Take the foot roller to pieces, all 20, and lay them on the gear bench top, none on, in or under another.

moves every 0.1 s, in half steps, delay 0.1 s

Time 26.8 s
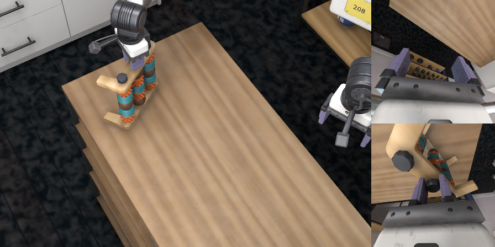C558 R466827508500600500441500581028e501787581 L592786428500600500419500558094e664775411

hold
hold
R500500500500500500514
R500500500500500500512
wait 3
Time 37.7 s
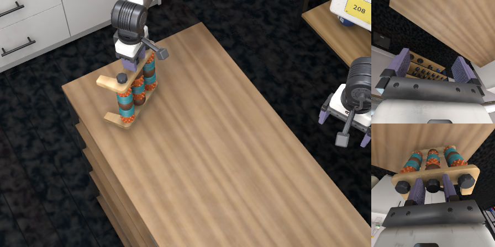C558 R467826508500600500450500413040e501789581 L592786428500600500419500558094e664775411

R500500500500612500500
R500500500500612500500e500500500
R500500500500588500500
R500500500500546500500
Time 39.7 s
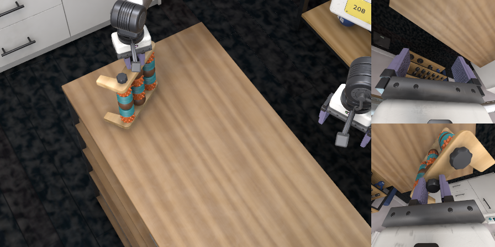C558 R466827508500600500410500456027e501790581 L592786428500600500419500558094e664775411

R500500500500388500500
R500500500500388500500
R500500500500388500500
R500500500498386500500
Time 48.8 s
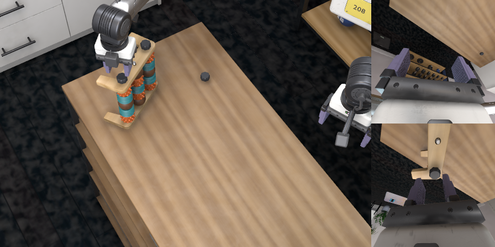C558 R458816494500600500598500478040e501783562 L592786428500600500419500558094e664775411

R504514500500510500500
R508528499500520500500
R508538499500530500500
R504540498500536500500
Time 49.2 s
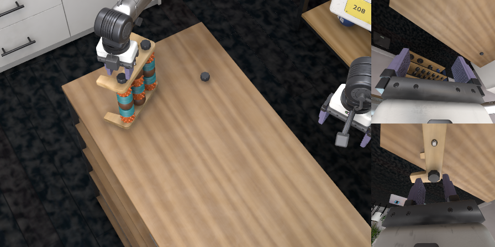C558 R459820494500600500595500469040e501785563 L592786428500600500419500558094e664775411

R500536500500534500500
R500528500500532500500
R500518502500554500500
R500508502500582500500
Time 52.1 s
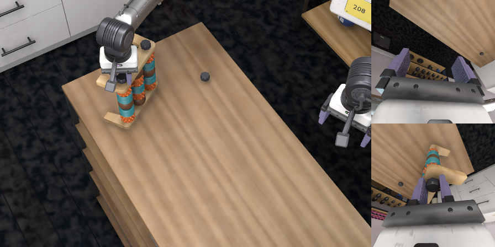C558 R459828494500600500400500493028e501792563 L592786428500600500419500558094e664774411

R500500500500388500500
R500500500500388500500
R500500500500386500500
R500500502500386500500
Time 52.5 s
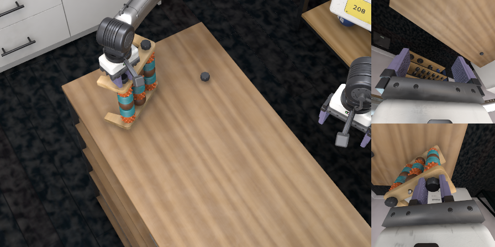C558 R459827493500600500435500424027e501790563 L592786428500600500419500558094e664775411

R502500502500388500500
R502500502500388500500e498490502
R500500502500388500500
R498500504500388500500
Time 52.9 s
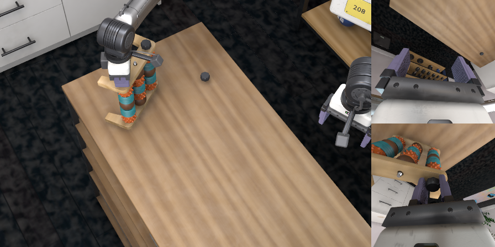C558 R459827493500600500512500401027e501790563 L592786427500600500419500558094e664775411

R500500504500388500500
R500500504500388500500
R499500506500388500500
R499500506500388500500e499494506
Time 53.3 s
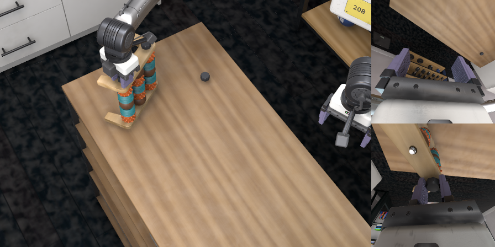C558 R459827493500600500580500441027e501789563 L592786428500600500419500558094e664775411

R500500504500388500500
R500500504500388500500
R500500504500388500500
R500500504500388500500e498490502
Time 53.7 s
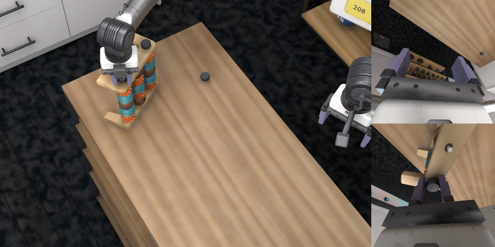C558 R459827493500600500598500518027e501788563 L592786428500600500419500558094e664775411

R500500504500388500500
R498500504500388500500
R498500504502388500500
R498500502500388500500
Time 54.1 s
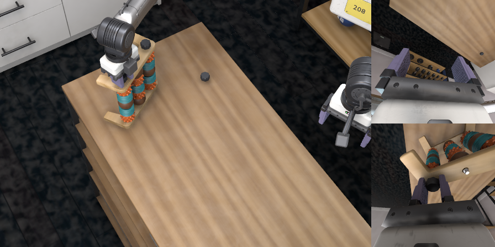C558 R459827493500600500555500584027e501787564 L592786428500600500419500558094e664775411

R498500502500388500500
R498500502500388500500e500494502
R498500500500388500500
R496500500500394500500
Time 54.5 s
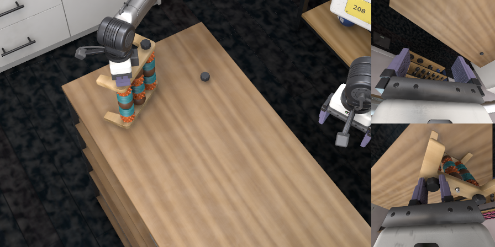C558 R459827494500600500477500597027e501787564 L592786428500600500419500558094e664775411

R498500500500432500500
hold
R498500498500496500500
hold
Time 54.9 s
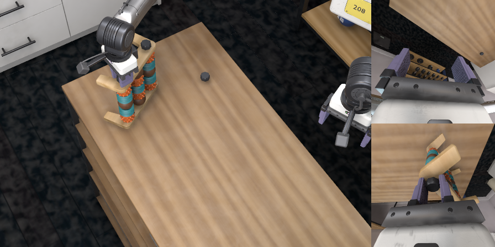C558 R459827494500600500440500580027e501787564 L592786428500600500419500558094e664775411

hold
R498500498500500502515
R498500500500500502513
hold
hold
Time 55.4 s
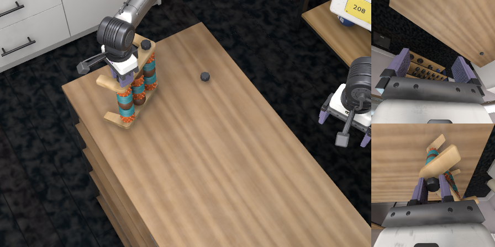C558 R459827494500600499440500580027e501787564 L592786428500600500419500558094e664775411

hold
hold
R500500500500508500500
R500500498500546500500
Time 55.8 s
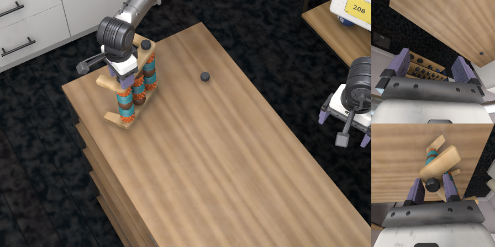C558 R459827494500600500440500580042e501787564 L592786428500600500419500558094e664775411

R500500500500588500500e498496498
R500500500500608500500
R500498502500612500500
R500500500500612500500
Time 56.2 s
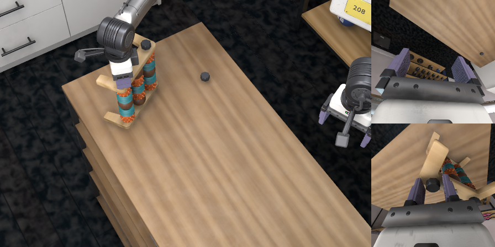C558 R459827494500600500488500599040e501787564 L592786428500600500419500558094e664775411

R500502498500612500500
R500502500500612498500
R500500500500612498500e500498498
R500500500500612500500
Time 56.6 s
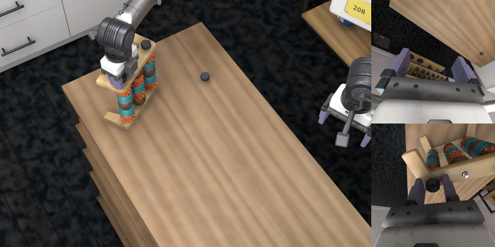C558 R459827494500600500564500577040e501788563 L592786428500600500419500558094e664775411

R500500500500614500500
R500500500500614500500
R500500500500612500500
R500500500500612500500e500496502
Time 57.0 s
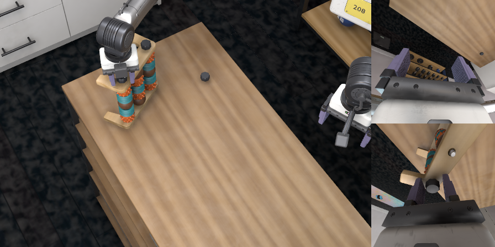C558 R459827494500600500600500506040e501788563 L592786428500600500419500558094e664775411

R500500500500612500500
R500498500500612500500
R500500500500612500500
R500500500500612500500
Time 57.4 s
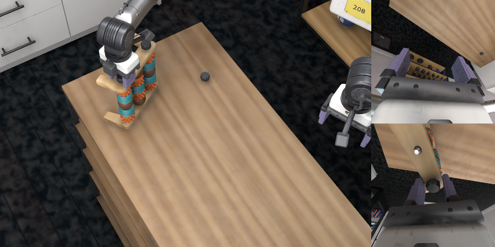C558 R459827494500600500573500431040e501789563 L592786428500600500419500558094e664775411

R500500500500612500500
R500500500500612500500e500500500
R500500500500612500500
R500500500500614500500
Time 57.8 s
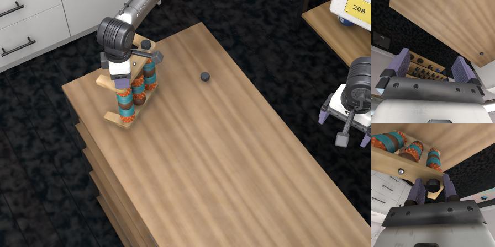C558 R459827494500600500500500400040e501790563 L592786428500600500419500558094e664775411

R500502500500612500500
R500500500500612500500e500502498
R500500500500612500500
R500500500500612500500
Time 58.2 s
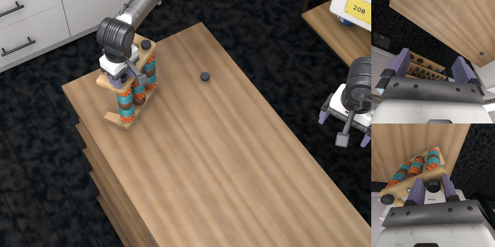C558 R459827494500600500427500432040e501790563 L592786428500600500419500558094e664775411

R502500500500604500500
R502500500500568500500
R500500500
hold
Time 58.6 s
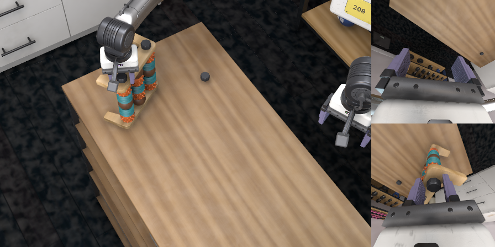C558 R459827494500600500400500494040e501792563 L592786428500600500419500558094e664775411

R500500500500500500476
R500500500
Re500490504
hold
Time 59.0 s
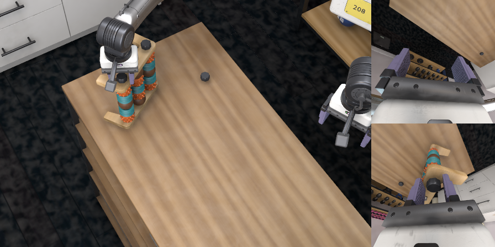C558 R459827494500600500400500496040e501792563 L592786428500600500419500558094e664775411

hold
hold
hold
hold
R502500500500492500500
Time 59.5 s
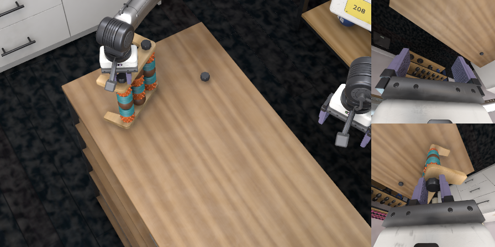C558 R459827494500600500400500496027e501790563 L592786428500600500419500558094e664775411

R502500500500454500500
R500500500500414500500
R500500500500392500500
R502500500500388500500
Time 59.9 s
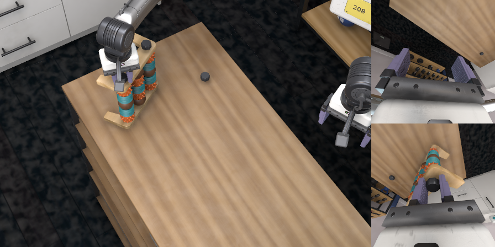C558 R459827494500600500406500465027e501790563 L592786428500600500419500558094e664775411

R502500500500386500500
R500500502500388500500e500494504
R500500502500388500500
R500500502500388500500
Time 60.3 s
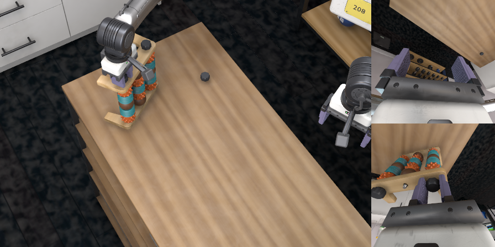C558 R459827493500600500461500408027e501790563 L592786428500600500419500558094e664775411

R500500502500388500500
R500500504500388500500e499492506
R500500504500388500500
R500502504500388500500
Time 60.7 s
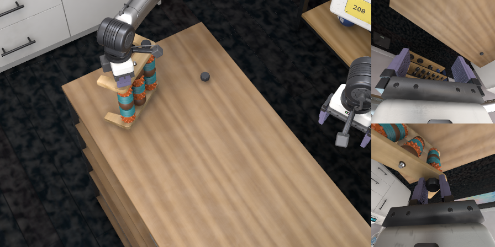C558 R459827493500600500541500409027e501789563 L592786428500600500419500558094e664775411

R500502504500388498500
R500502504500388498500
R500502504500388500500e498492502
R500502504500388500500
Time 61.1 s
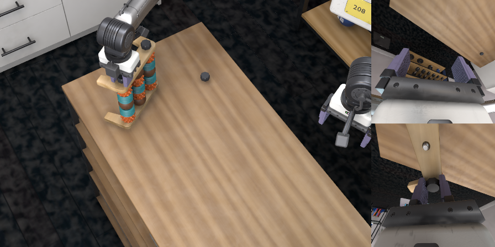C558 R459827493500600500594500467027e501789563 L592786428500600500419500558094e664775411

R499502506500388500500
R499502506500388500500
R498502504502388500500
R498502504502388500500
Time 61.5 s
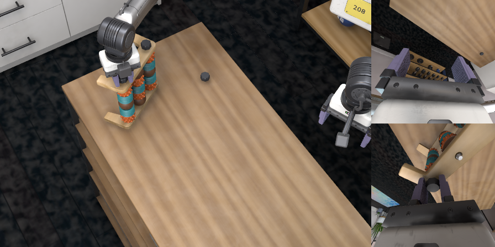C558 R459827493500600499589501546027e501788564 L592786427500600500419500558094e664775411

R498502504500388500500e500492504
R498502504500388500500
R498502504502388500500
R498502504502388500500
